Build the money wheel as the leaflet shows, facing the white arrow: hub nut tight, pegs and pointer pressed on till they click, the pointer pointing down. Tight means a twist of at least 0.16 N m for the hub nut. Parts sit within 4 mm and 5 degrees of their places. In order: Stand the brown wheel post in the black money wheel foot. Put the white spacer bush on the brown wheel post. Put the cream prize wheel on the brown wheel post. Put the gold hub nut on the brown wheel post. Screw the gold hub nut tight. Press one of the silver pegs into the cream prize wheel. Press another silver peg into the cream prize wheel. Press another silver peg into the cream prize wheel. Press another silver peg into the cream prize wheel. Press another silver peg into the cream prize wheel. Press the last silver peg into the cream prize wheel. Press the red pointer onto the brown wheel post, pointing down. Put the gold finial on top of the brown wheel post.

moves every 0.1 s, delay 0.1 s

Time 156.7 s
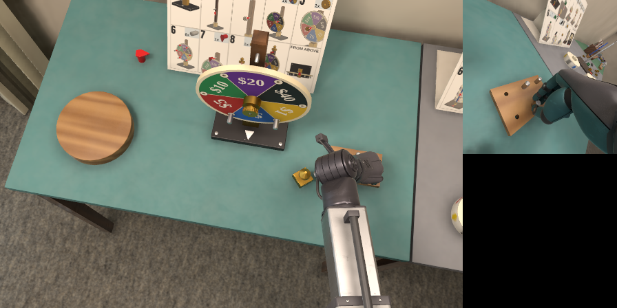C570 R578771333500600500594500533006t515537622i524557622m507558623r492531577l482532569e554716296

Rt501504499r500499496l501499497
Rt501505498i500498499m500496498r500499496l501500497
Rt501506498m500497499r500499496l501500497
Ri500497499m500497499r500499496l501500497
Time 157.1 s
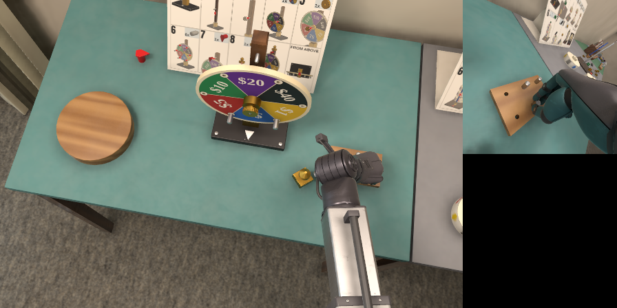C570 R578771333500600500594500533005t515537622i524557622m506558622r492530573l483531564e554716296

Rt500506498r500499496
R501499500r500500496l501500498
R500490501m500496498
R499479502501500500500r500500497
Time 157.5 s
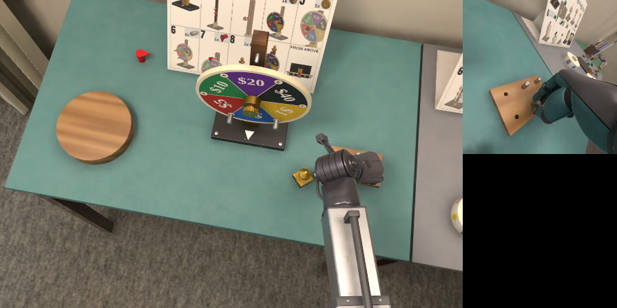C570 R579770333500600500594500533005t515537622i524556621m506558623r492529569l483531561e554716296

R495469502503500499500r500500497
R490464502507499497500t500507498
R482464503511499495500r499500497l500500499
R475467504515499494500t501508497i499497499m499495498
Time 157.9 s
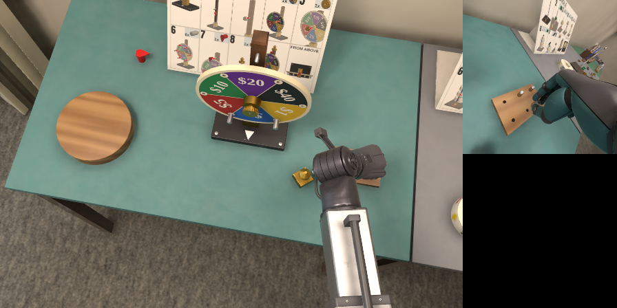C570 R575756334503600508594494534005t515537622i524556621m506558622r492529567l483531560e552706294

R471470504517498493500r500500497l500500499
R469472503517498493500r500500497l501500499
R467474504517498494500m500495498l501500499
R465476506517498494500
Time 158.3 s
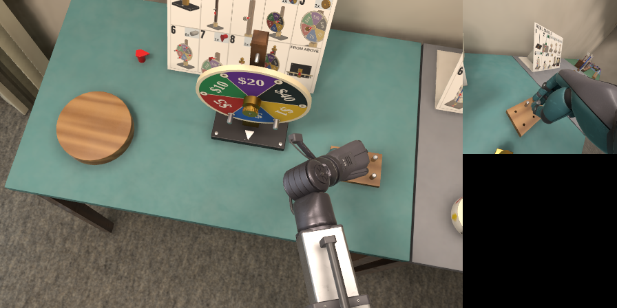C570 R563742336512594533592477532004t515538622i524556621m506557622r492529565l483531558e539701284

R463477506517497494500
R462478505517497494500
R463478506517498494500
R464478507517498494500
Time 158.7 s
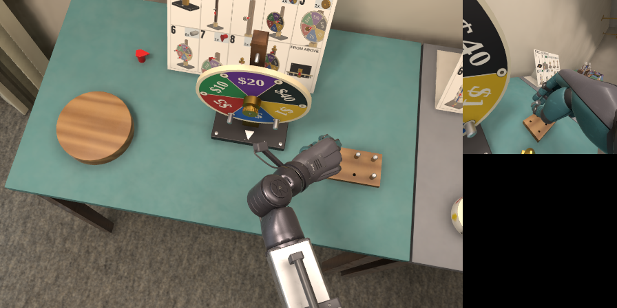C570 R546731339519581555588461528004t515538622i524556621m506557622r492529564l483531557e524701278

R463479506517497494500
R462480505518497494500
R462480505517497495500
R462479505517497495500
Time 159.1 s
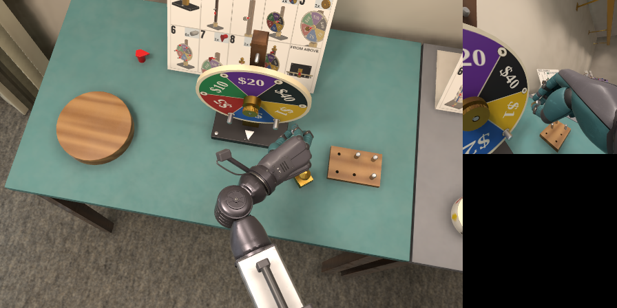C570 R530721341523562575583447519004t515538622i524556621m506557622r492529564l483531557e510703274

R462478505518497494500
R463479506518497494500
R463482507517496495500
R464484509517496495500t500507497r500500498
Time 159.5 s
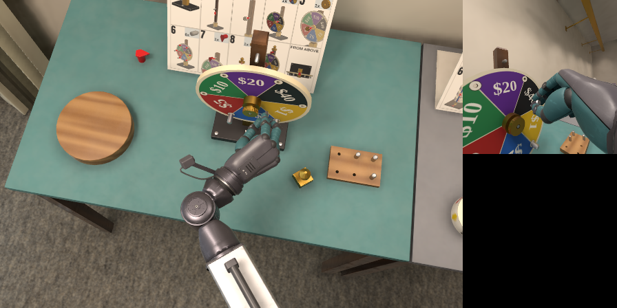C570 R513710344524539589577437507004t515538622i524556621m506557622r492529564l483531557e496707274

R467485511517496494500
R470486513517496494500
R476489515517496495500
R481493517516496496500
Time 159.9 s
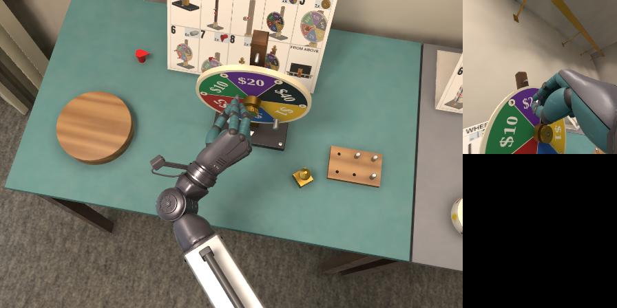C570 R499703348521513597572431494004t515538621i524556621m506557622r492529564l483531557e485713279

R487496515512497496500
R492497512509497497500
R497498506
hold
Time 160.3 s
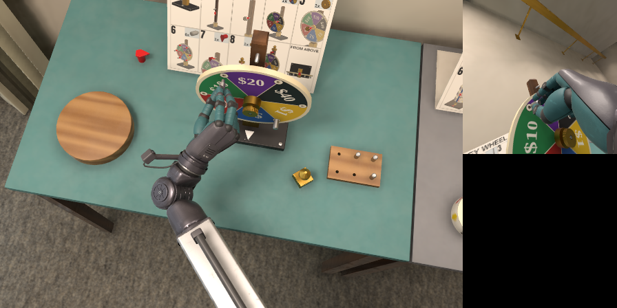C570 R493700354517496599569429485004t515538621i524556621m506557622r492529564l483531557e481719287

R501500501
R501500501
hold
Rt499507498
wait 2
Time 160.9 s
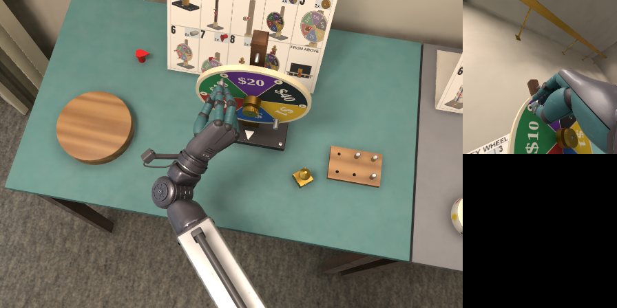C570 R493700354516496599569429486004t515538621i524556621m506557622r492529564l483531557e481719288

R502501502500501500500
R503501503500502500500
R502501503500502500500
R501500503
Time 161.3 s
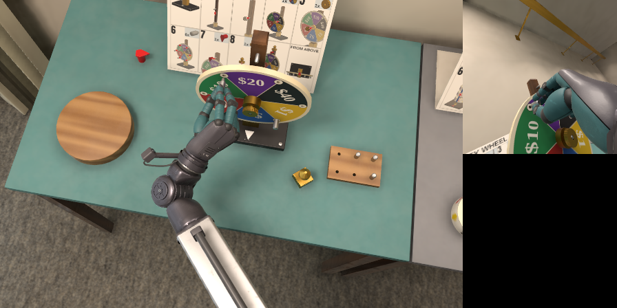C570 R493700355518496598569429485004t514538622i524556621m506558622r492529564l483531557e481720288

hold
hold
hold
R501500501499500500500
R501499501498500500500
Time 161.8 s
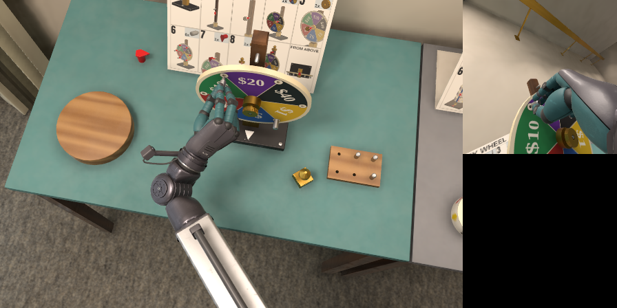C570 R493700355519496598569429484004t514538622i524556621m506558622r492529564l483531557e481720289

R501499502498500501500
R501499503
R501499504
R501499505
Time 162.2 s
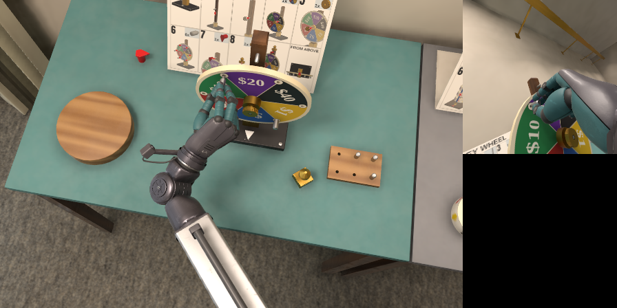C570 R493700356519498598569429485004t514538622i524556621m506558622r492529564l483531557e480718289

R502499505
R502499503
hold
hold
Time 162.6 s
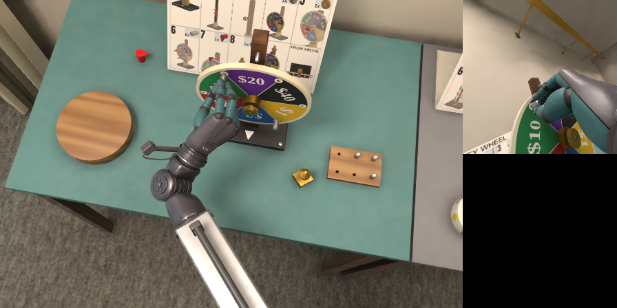C570 R493700357519498598569429485004t514538622i524556621m506558622r492529564l483531557e481718291

Rt501509497i499496499m500494497
Rt502515494i498493498m500491496r499501499
Rt502516494i498492498m500490496
R502500503499501500500
R503499505r500500499
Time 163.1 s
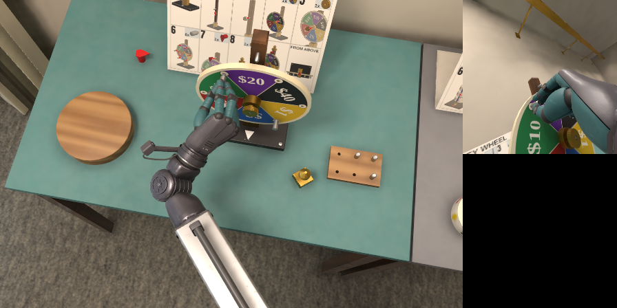C570 R493700357519498598569429485003t515538622i523555621m507557622r492529564l483531557e481718291

R503499506499501500500t502516493i499494498
R502500507
R502501507500501500500
R502501508
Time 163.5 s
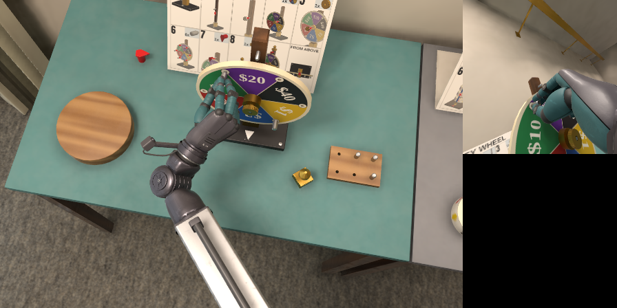C570 R494700359520499598569429485003t515538622i523554621m507557622r492529564l483531557e480718293

R502501509
R502501509
hold
hold
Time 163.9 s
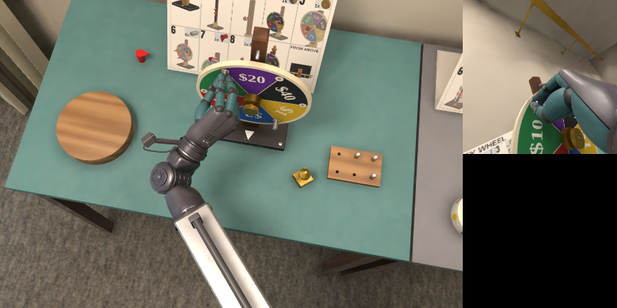C570 R494700361521499598569429485003t515538622i523554621m507557622r492529564l483531557e480718295

R502501505
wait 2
R501501502
R500502499t502514495i499495499m499492496
R500502499t501506498i499498499m499497498
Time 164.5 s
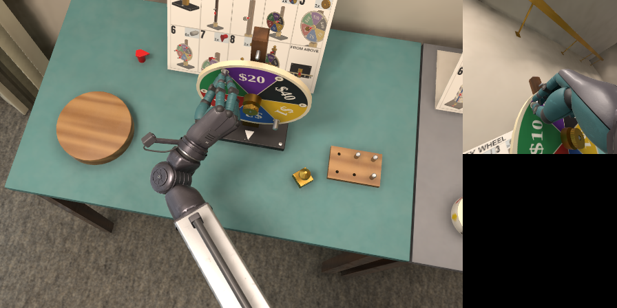C570 R494700361521499598569429485003t515538621i523554621m507557622r492529564l483531557e480718294

R500501499t499500500i499500500m500501500r500500499l500500499
Rt500499500i500501500r500501500l499500500
Rr500500501l500500501
Rt500499499i500501500m500501499r500500501l501500501
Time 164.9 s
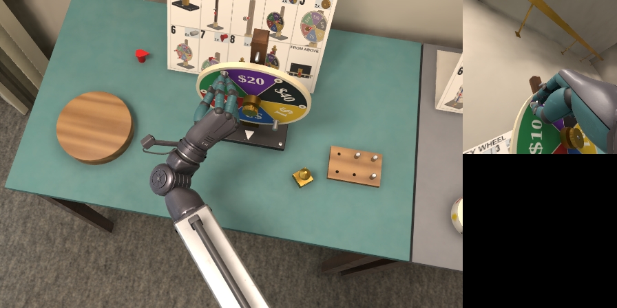C570 R494700360521499598569429485006t515536622i523556621m507558623r492529564l482531556e480718294

Rt500498500i500502501m500502500l501500500
Rt500494500i500507502m500507500r500500502l500500502
Rt500492500i500512501m500509500r499501505l500499505
Rt500494500i500509501m500506500r499501508l500500509
Ri500504500r499500504l500501509
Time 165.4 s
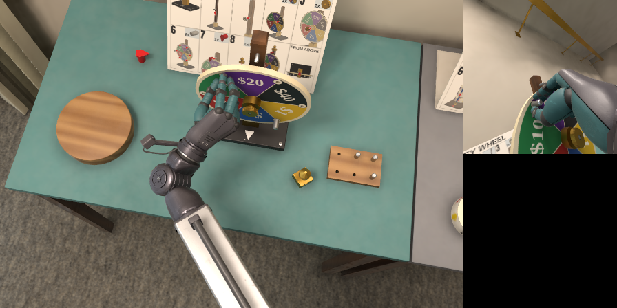C570 R494700360521499598569429485019t515531622i524563623m507565622r492529567l482530559e480718294

Rr500501503
R500500493r500501503l500502505
R497501482499500501500r500501503
R501503476494501502500r499501503
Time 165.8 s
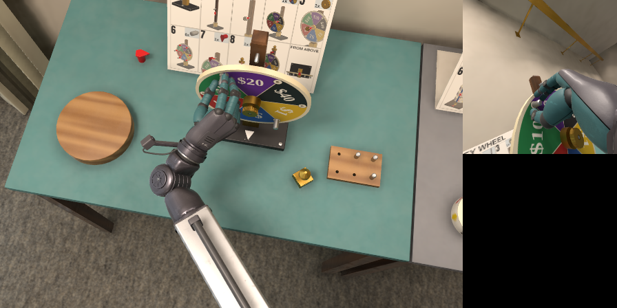C570 R494700359521499598569429485025t514527622i524567623m507567622r492531574l482531567e480718292

R510505477488501502500l500501502
R518507481484501503500r500500501
R524510485483502504500
R529513488482502504500
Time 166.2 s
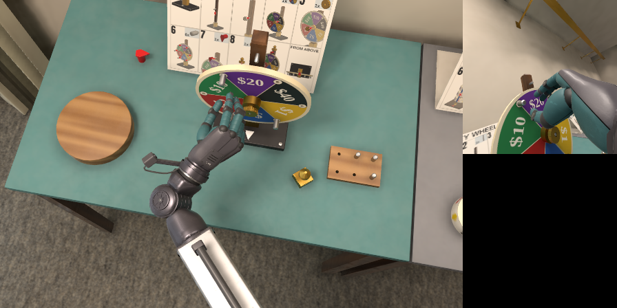C570 R497703349522515596571430495025t515527622i524567623m507567622r491532577l481532570e483713280

R533515491482501503500
R537517493482501503500
R539520495482501504500
R540521496482501504500
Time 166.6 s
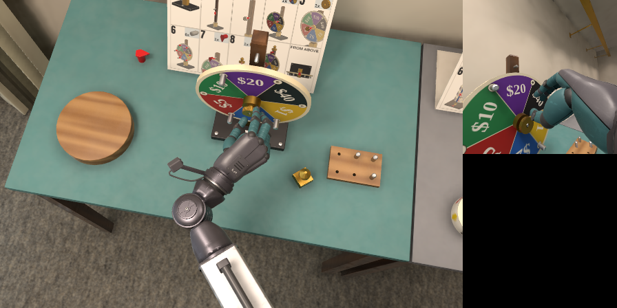C570 R511711344522541588574434512025t515527622i524567623m507567622r492532578l481532570e495707273

R540521497482501504500
R540521499482501504500
R541522501482501504500
R542523504482501504500
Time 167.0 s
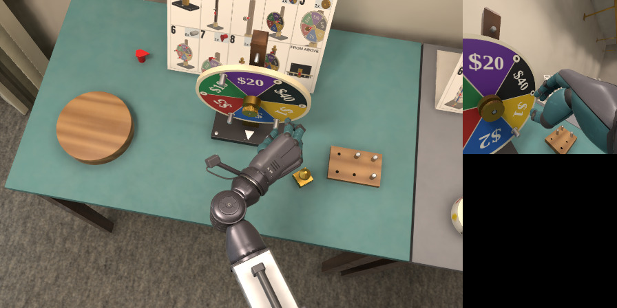C570 R528721342520565574578444529025t515527622i524567623m507567622r492532578l481532570e510704273

R543524505482500504500
R543524505482500504500
R543523504483500504500
R543524504483500504500
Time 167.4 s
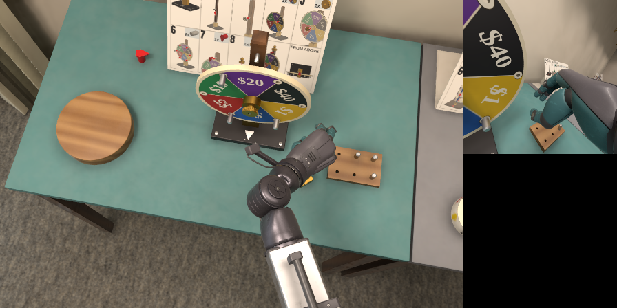C570 R547733343516583553581458542025t515527622i524567623m507567622r492532578l481532570e526702279

R542525505482500505500
R540526505482500505500
R538526504483499505500
R535528503483499505500
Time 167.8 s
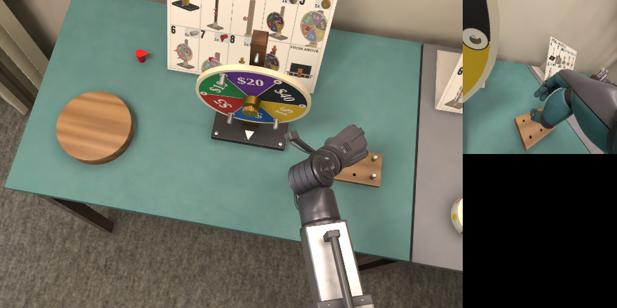C570 R565745344509595529583476551025t515527622i524567623m507567622r492532578l481532570e543702288

R533530502484499505500
R526527502486499504500
R518522502489499503500
R511513502494499502500
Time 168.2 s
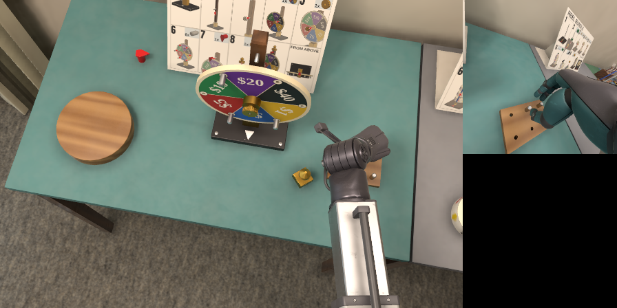C570 R579757345502600506583495556025t515527622i524567623m507567622r492532578l481532570e557706299

R505504501498500500500
hold
R499500500500500500500
hold
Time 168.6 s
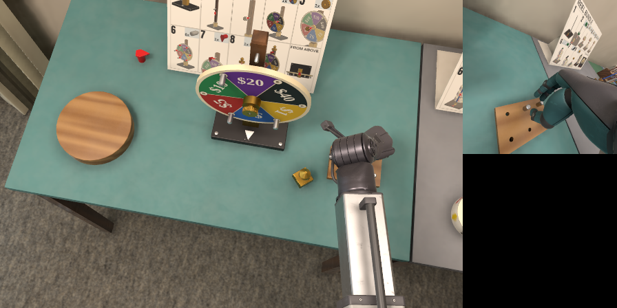C570 R581761345500600500582499557025t515527622i524567623m507567622r492532578l481532570e560708301

hold
R500511501t500502500i500498500m499499500
R500522501t500505500i500495500m499496500
R499524501
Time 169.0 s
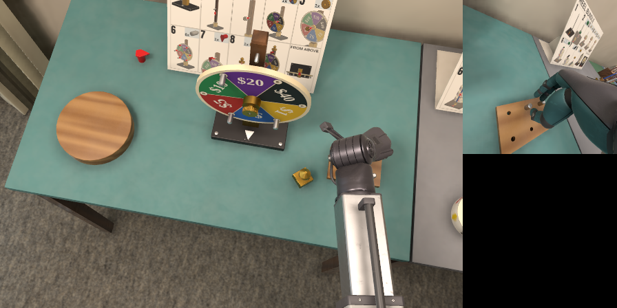C570 R581764345500600500582500557023t515528622i524566623m506567622r492532578l481532570e560709301

R499520500t500504500i500495499m500496500
R499512500t500504500i500495499m500496500
Rt500504500m500496500
Rt500504500i500499500m500496500
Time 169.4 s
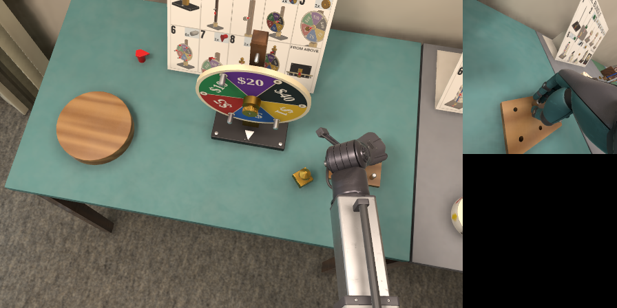C570 R581771345500600500582500557011t515534622i524559622m506561622r492532578l481532570e560716302

Rt500504500m500496500
Rt500504500i500499500m500496500
Rt500499500i500496499m500501500
Ri500496499
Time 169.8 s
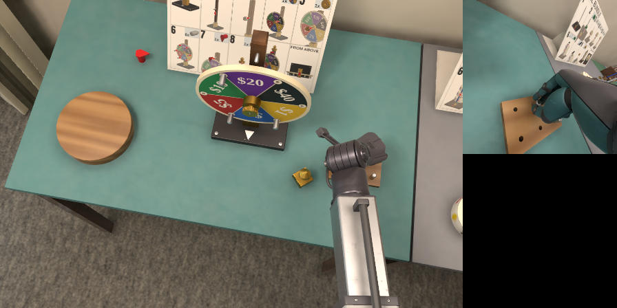C570 R581771345500600500582500557007t515537622i524558622m506558623r492532578l481532570e560716302

Ri500496499
Rt500504499i499500500m500498499l501500500
Rt501507498i499500500m500496499r500499497l501499498
Rm500497499r500499496l501499496
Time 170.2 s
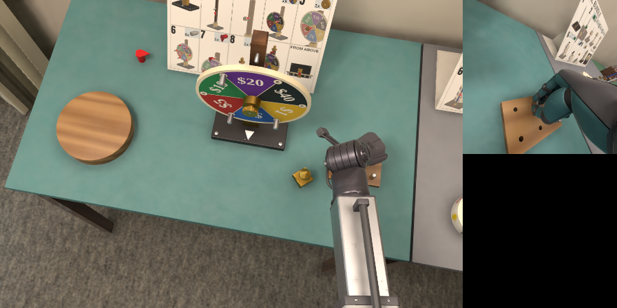C570 R581771345500600500582500557006t515536622i523556621m506559623r492532578l482532570e559716302

Ri500498499m500497499r500499496l501499496
Rr500499496l502499496
Ri500497499m500496498r500499496l502500496
Rt500505498r500499496
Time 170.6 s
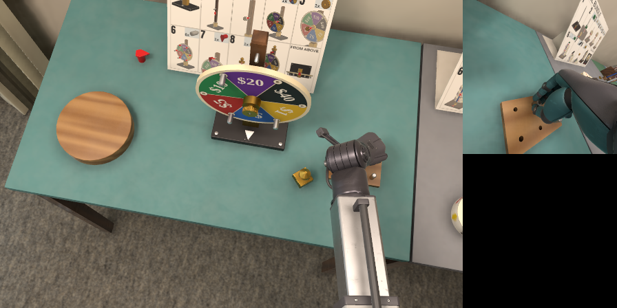C570 R581771345500600500582500557005t515538622i524556621m506559623r492530573l483531565e559716302

Rm500496499r500499496l501500497
R500498500t500506498r500499496
R500490500r500500496l500500498
R499480501m500496498
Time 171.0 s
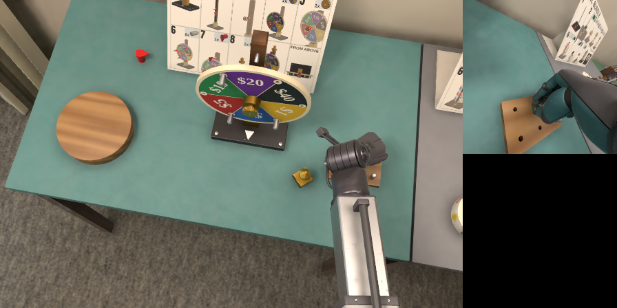C570 R581770345500600500582500557004t515538622i524555621m506559623r492529569l483531561e559716302

R497470501504501499500r500500497l501500499
R495466500508501497500r500500497
R490470500512501496500
R486477501515502495500t500507497i499497499m499495498r499500497l501500499
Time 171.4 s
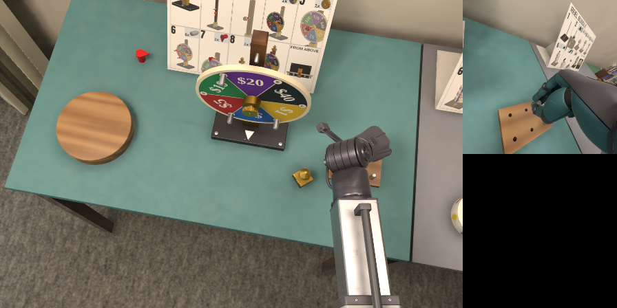C570 R579757345503600509583493555004t515538622i524555621m507558623r492529567l483531559e557707299

R482481500517502495500
R479483498517501495500t500507498r500500497l500500499
R477484498517501495500m500495498
R475484498518501495500
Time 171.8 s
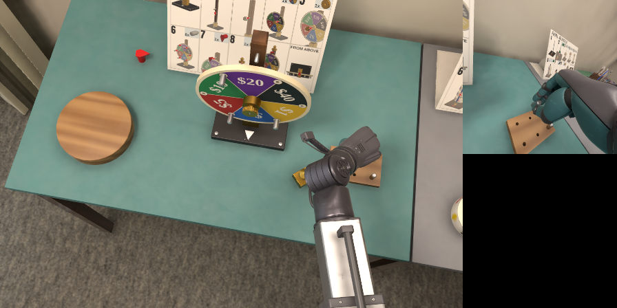C570 R570748345511594533583473549004t515538621i523555621m506558623r492529565l483531557e548706289

R475484497518500496500
R475483497518499496500
R476483497518499496500
R476483497518499496500
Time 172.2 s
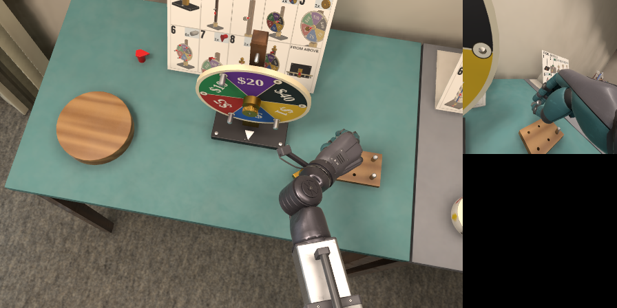C570 R560740344516580557581456539004t515538622i523555621m506558623r492529564l483531557e537709279

R476484497517499497500
R477484496517500497500
R478485496518500496500
R479486497518499496500
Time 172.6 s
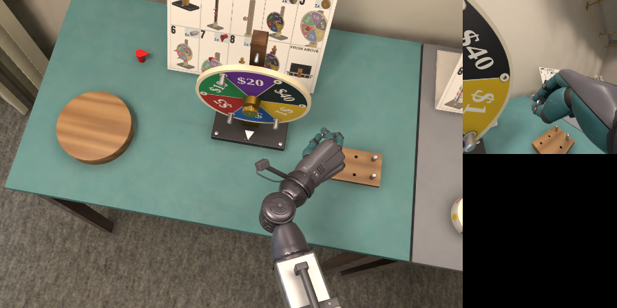C570 R549731343519562576578443526004t515538622i523555621m506558623r492529564l483531557e528712273

R481488498518498496500
R483488499518499496500
R485491502518499497500
R487493504518498497500
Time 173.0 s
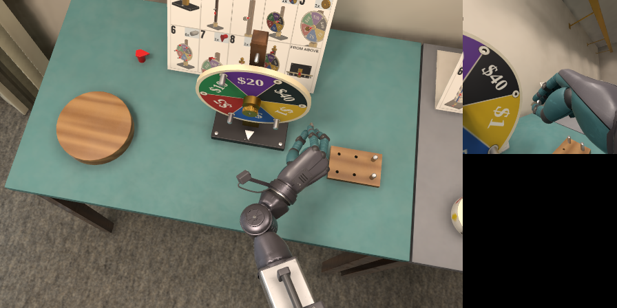C570 R541725342521538590574434511004t515538622i523555621m506558623r492529564l483531557e521719270

R491496507517498497500
R494497509516498497500
R497499509513498497500
R498499508509499498500
